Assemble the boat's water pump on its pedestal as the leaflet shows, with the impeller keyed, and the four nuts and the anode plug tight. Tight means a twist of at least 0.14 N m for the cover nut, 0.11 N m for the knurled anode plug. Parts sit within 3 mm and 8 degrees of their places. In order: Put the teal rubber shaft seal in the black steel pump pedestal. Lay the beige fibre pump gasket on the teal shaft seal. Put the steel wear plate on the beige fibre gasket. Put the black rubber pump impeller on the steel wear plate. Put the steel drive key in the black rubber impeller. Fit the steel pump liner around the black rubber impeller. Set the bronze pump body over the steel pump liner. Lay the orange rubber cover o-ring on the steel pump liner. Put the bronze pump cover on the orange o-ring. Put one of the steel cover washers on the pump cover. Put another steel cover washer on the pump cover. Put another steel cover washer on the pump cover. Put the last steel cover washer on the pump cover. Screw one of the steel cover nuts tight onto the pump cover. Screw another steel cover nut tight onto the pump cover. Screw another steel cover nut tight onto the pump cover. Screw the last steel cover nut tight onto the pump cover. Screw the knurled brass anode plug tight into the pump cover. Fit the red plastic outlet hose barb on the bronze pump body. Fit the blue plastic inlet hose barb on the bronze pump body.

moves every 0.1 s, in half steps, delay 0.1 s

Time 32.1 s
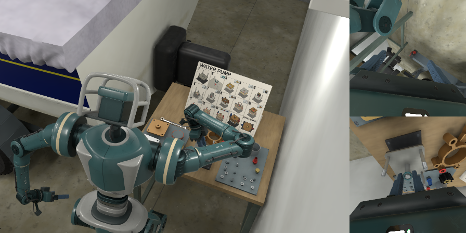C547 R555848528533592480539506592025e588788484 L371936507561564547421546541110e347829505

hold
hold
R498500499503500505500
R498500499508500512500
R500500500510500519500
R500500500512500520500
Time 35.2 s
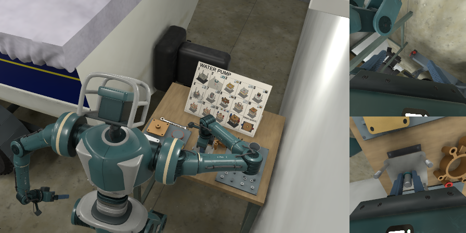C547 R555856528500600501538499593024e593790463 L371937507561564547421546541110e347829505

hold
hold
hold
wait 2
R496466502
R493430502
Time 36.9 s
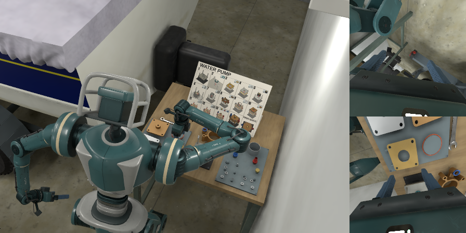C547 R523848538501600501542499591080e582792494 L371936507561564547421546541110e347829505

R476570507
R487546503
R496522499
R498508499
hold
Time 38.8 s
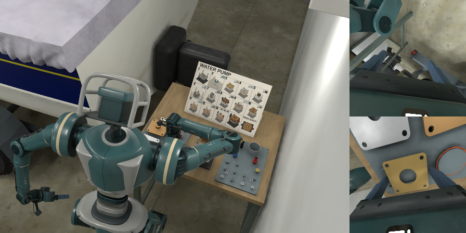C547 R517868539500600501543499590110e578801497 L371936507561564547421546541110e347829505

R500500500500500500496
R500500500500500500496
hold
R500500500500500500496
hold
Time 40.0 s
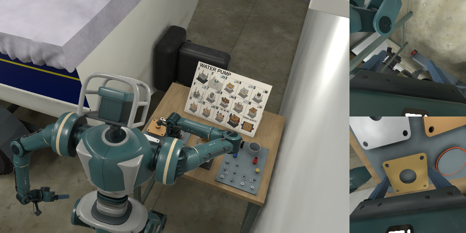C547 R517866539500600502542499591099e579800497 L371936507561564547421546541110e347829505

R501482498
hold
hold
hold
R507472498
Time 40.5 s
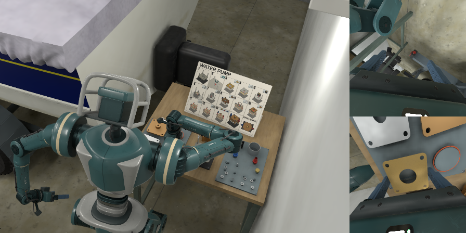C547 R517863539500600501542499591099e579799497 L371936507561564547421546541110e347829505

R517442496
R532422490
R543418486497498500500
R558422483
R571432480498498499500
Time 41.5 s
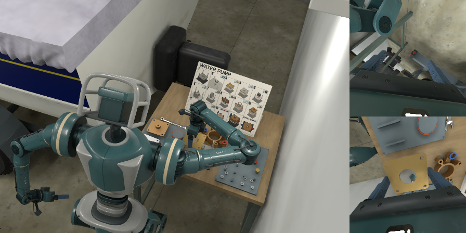C547 R547838530499600501538499592099e593786467 L371936507561564547421546541110e347829505

R540508489498498499500
R518510497
R506510499e502492494
R500508500e500494500
R499504502
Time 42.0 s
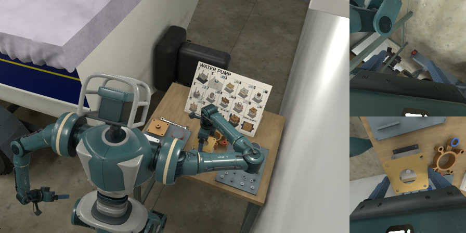C547 R555840528500600501537499593099e593785463 L371936507561564547421546541110e347829505

R497504500
R500504500
R500504500
hold
hold
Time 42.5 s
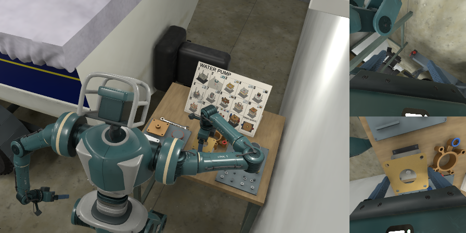C547 R555841528500600501537499593099e593785463 L371936507561564547421546541110e347829505

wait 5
R500504503
R502510504
R502516501
R500530497
R498548496
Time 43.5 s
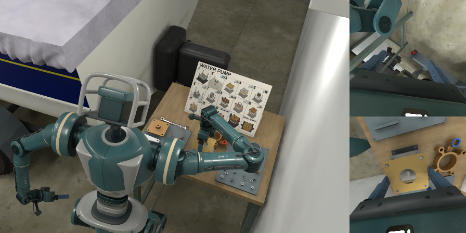C547 R555843528500600501537499593099e593786463 L371936507561564547421546541110e347829505

R500554500
R500550500
R498540499
R498526499
R500512500
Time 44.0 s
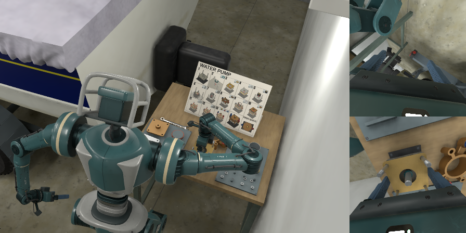C547 R555856528500600501537499593099e593790464 L371936507561564547421546541110e347829505

hold
hold
R500502500500500500514
hold
hold
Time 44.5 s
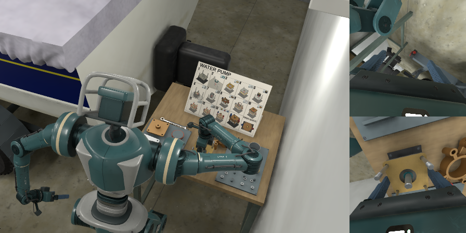C547 R555856528500600501537499593106e593790464 L371936507561564547421546541110e347829505

R500500500
hold
hold
hold
R502464501
R502428501
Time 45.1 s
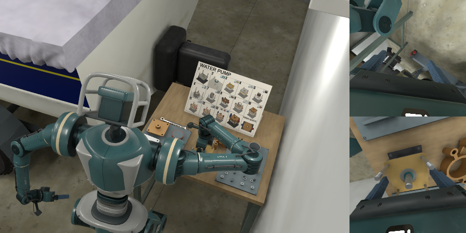C547 R555854528500600501537499593110e593789464 L371936507561564547421546541110e347829505

R488410505
R468414510
R434444521500502500500e490482562
R403480529e482494588
R391498532497502500500
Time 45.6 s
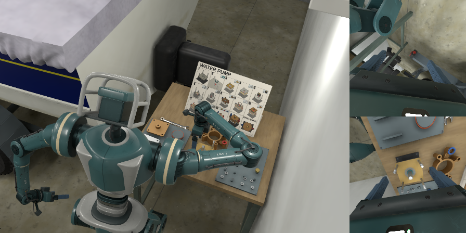C547 R542837532500600502538498593110e591785475 L371937507561564547421546541110e347829505

R391504529499504502500
R392520528
R395534527500502500500
R397544527500502500500
R400550527502502501500
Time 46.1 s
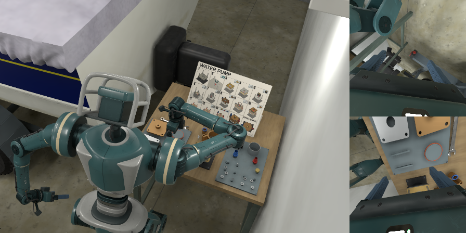C547 R513843540500600500540499591110e578790501 L371937507561564547421546540110e347829505

R400552527502502501500e432528573
R400552527502502501500e426528568
R407552527500502500500e422530560
R417550525500502500500
R445542517502502501500
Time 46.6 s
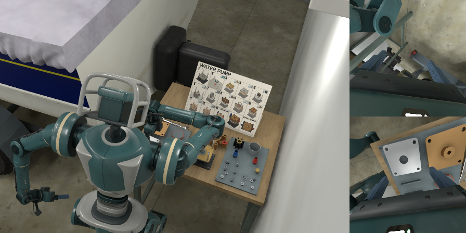C547 R488857547501600500542500591110e557798518 L371936507561564547421546541110e347829505

R474534507
R493518502
R499506502
hold
hold
hold
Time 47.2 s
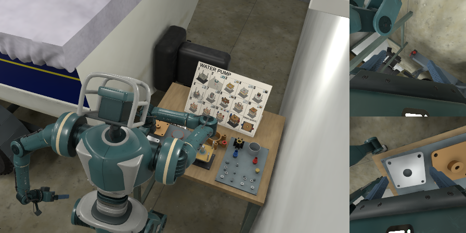C547 R485862547500600501543499590110e554801520 L371936507561564547421546541110e347829505

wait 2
R504516498
R505530497
R505530497
R501520498
hold
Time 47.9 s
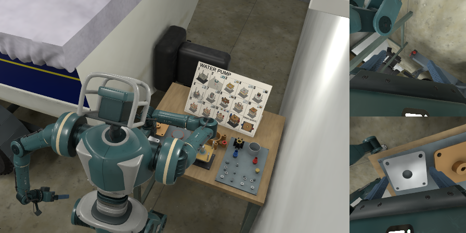C547 R486867547500600501543499590110e555803519 L371936507561564547421546541110e347829505

hold
R500500500
R500500500500500500496
hold
R500500500500500500496
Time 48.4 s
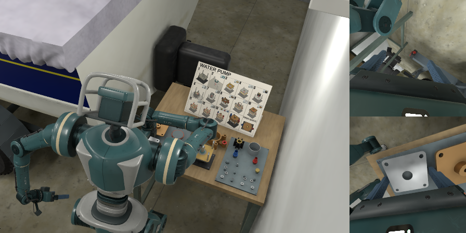C547 R485867547500600501543499590106e555804518 L371936507561564547421546541110e347829505

hold
R500500500500500500496
hold
R500500500500500500496
hold
R500498500
R500486500
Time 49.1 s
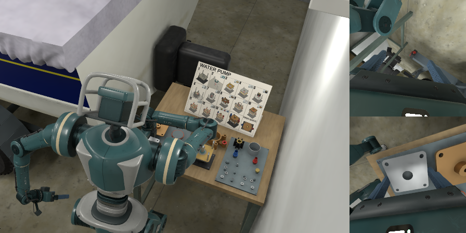C547 R485867547500600501543499590100e555804518 L371936507561564547421546541110e347829505

R500474500
R499474502
R499482502
R497490500
hold
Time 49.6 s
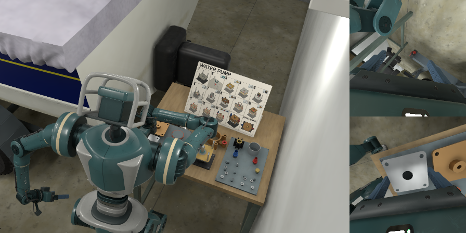C547 R485863547500600501543499590100e555801519 L371936507561564547421546541110e347829505

hold
hold
R519478495
R541456487
R568446481500498500500
R584448476
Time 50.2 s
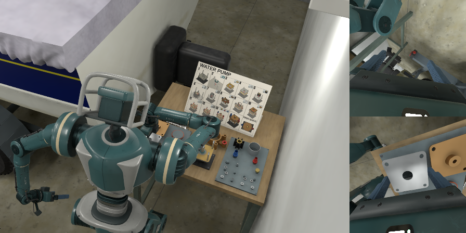C547 R491857545500600501542499591100e562797515 L371936507561564547421546541110e347829505

R593450475
R591452474498498499500
R590454476
R592456477500498500500
R594460477500498500500
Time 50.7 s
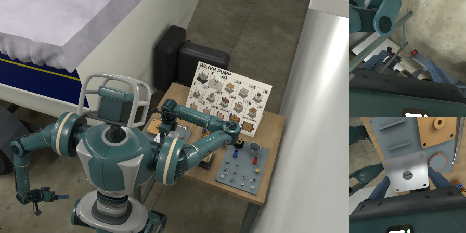C547 R515844539500600501541499591100e581789497 L371936507561564547421546541110e347829505

R597466474
R600478473498498499500
R603490473
R603498473498498499500
R595502472500498500500
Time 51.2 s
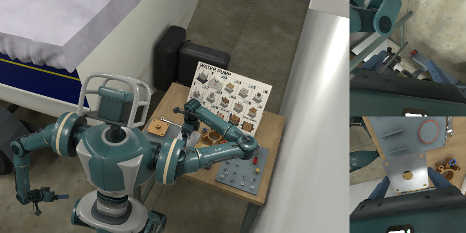C547 R542838532500600501539499592100e591786472 L371936507561564547421546541110e347829505

R572504476
R547506484
R524506493
R508506499
R500506500
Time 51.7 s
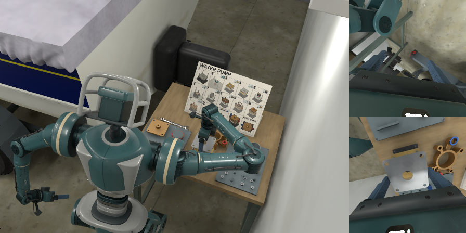C547 R556839528500600501538499592100e593786462 L371936507561564547421546541110e347829505

R500504500
R500504500
R500504500
R497502500
hold
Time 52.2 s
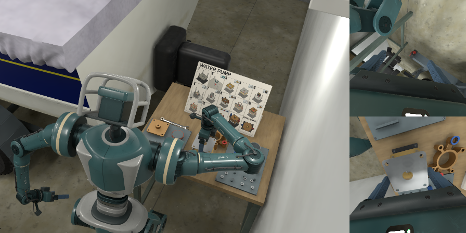C547 R556840528500600501538499592100e593786462 L371936507561564547421546541110e347829505

R500498500500498500500
hold
R500500500
Re501494498
hold
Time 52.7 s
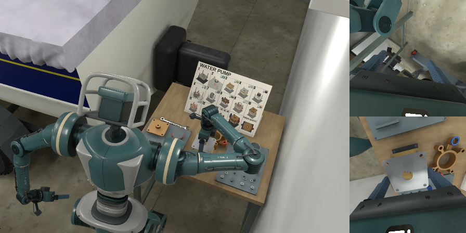C547 R556841528500600501538499593100e593785462 L371936507561564547421546541110e347829505

R500498500
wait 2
R500500500
R502502501
R500508503
R499516502
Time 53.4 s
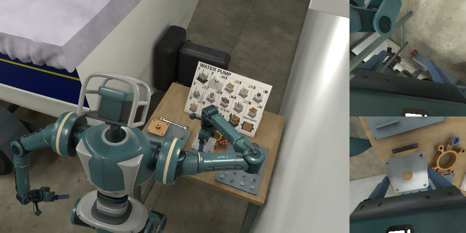C547 R556841528500600501538499593100e593785462 L371936507561564547421546541110e347829505

R498532499
R501544498
R501548498
R500546497
R500536497
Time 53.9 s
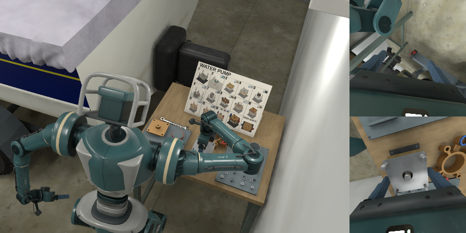C547 R556852528500600501538499593100e593788463 L371936507561564547421546541110e347829505

R501522498
R501510498
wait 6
R500500500
R500502500
R500504500
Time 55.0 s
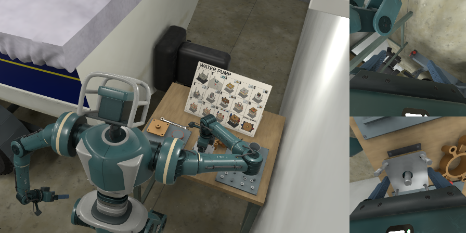C547 R556856528500600501538499593100e593789463 L371936507561564547421546541110e347829505

R500504500
hold
R498502499500500500514
hold
hold
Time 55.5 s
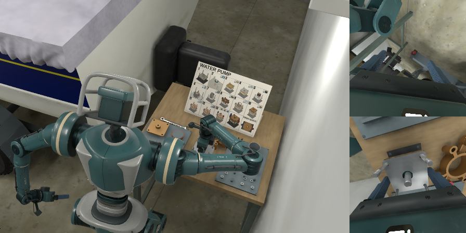C547 R556856527500600501538499593108e593790463 L371936507561564547421546541110e347829505

hold
hold
hold
R503500503
R502500504500500500496
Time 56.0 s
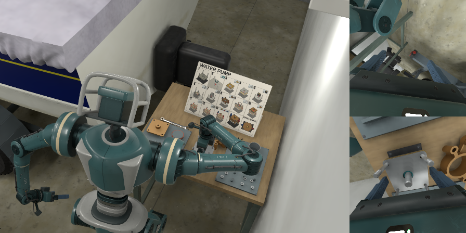C547 R556856528500600501538499593110e593790463 L371936507561564547421546541110e347829505

hold
R500500500500500500496
R500500500500500500496
hold
R500500500500500500496
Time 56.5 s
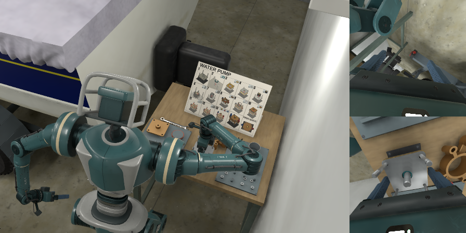C547 R556856528500600501538499593102e593790463 L371936507561564547421546541110e347829505

hold
R500500500500500500496
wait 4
R502500501
hold
hold
hold
R500500500500500500514
hold
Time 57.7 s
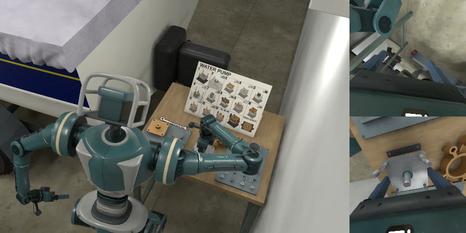C547 R556856528500600501538499593105e593790463 L371936507561564547421546541110e347829505

hold
hold
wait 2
R498468499
R501434498
R507412504500502500500
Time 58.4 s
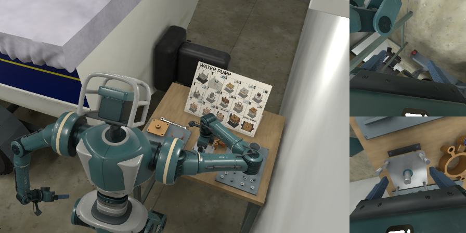C547 R556850528500600501538499593110e593788462 L371936507561564547421546541110e347829505

R518414510500506500500
R549438522500512500500
R581470533500518500496e501488498
R600494539500522500500e500492503
R602506540498522499496e500498510
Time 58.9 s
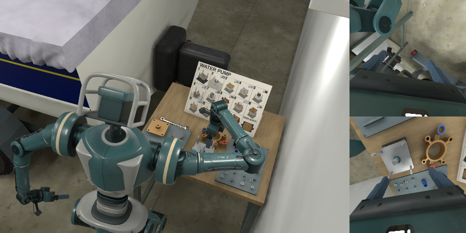C547 R571836534499600501549499587106e593784462 L371937507561564547421546541110e347829505

R599514540498522499500e498502522
R598524539501522498496
R596540538501520498500
R587554536501518498496
R579562534501518498500
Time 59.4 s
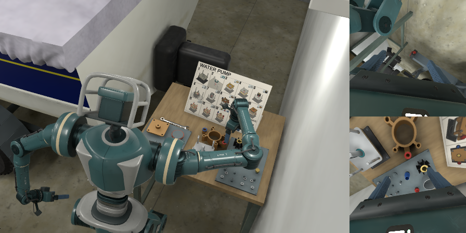C547 R597844545499600501565500576094e592786469 L371936507561564547421546541110e347829505

R567562529500516497496
R545552521
R521538512501504498496
R506520505
R500508500501500498496
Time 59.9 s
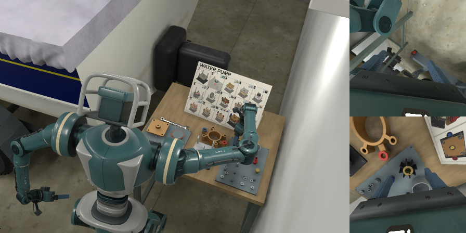C547 R607855549500600501571500571086e590790476 L371936507561564547421546541110e347829505

hold
R500500500500500500496
hold
R499500502500500500496
R500500500
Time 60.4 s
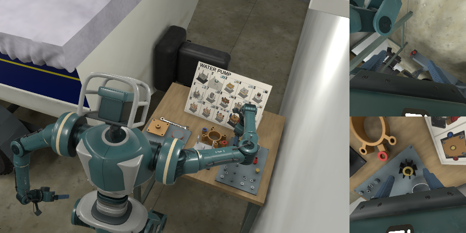C547 R606855549500600501571499571074e590790476 L371936507561564547421546541110e347829505

R500500500500500500496
hold
R500500500500500500496
R500504500
R499522502
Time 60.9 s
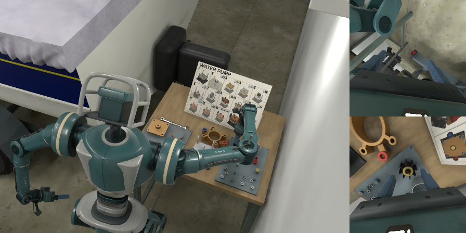C547 R606856549500600501571499571066e590790476 L371936507561564547421546541110e347829505

R499542504
R499544504
R499534502
R498518499
hold
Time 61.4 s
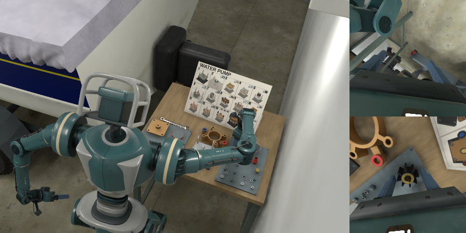C547 R606865550500600501571499571066e589794478 L371936507561564547421546541110e347829505

hold
R501500498500500500494
hold
R500500500500500500494
hold
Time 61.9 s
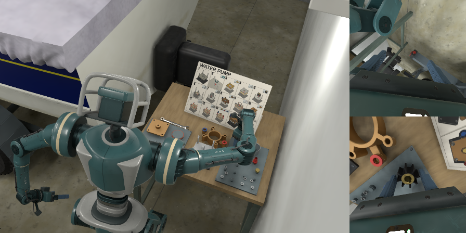C547 R606865550500600501570499571055e589794478 L371936507561564547421546541110e347829505

R500500500500500500494
hold
R500498500500500500494
R499486502
R499474502
R499474502
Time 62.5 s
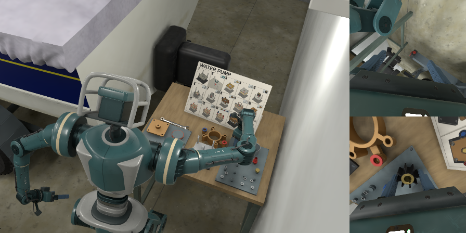C547 R606863550500600501570499571054e589793478 L371936507561564547421546541110e347829505

R502480501
hold
R501496498
hold
R500498500
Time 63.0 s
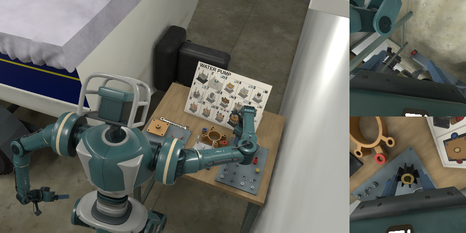C547 R606860550500600501571499571054e590792477 L371936507561564547421546541110e347829505

R497494500
R487474494
R470452486
R451438478
R433436471
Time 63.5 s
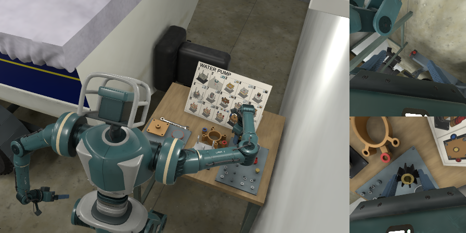C547 R602853548501600501571499571054e591789472 L371936507561564547421546541110e347829505

R421438466
R417440463
R416444464
R416452464e504482480
R408466461e503484484
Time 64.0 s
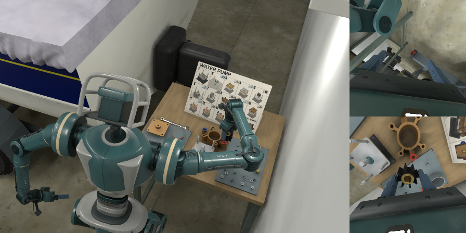C547 R581837539501600502570498571054e593784463 L371936507561564547421546541110e347829505

R401480457
R401492457
R410502462
R442518476
R475530490
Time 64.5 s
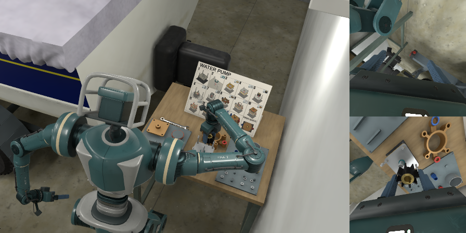C547 R557834528501600501570498571054e593784462 L371936507561564547421546541110e347829505

R494526498
R497512500
R499506502
hold
R500504500
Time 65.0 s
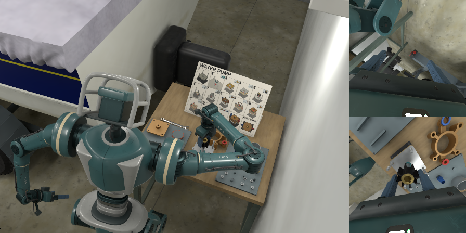C547 R556839528500600501571499571054e593785462 L371936507561564547421546541110e347829505

R499504502
R499504502
hold
hold
hold
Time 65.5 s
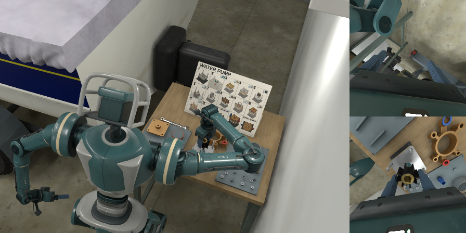C547 R556840528500600501570499571054e593785463 L371936507561564547421546541110e347829505

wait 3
R501502498
R503504500
R502510501
R500518503
R499534502
R499548502
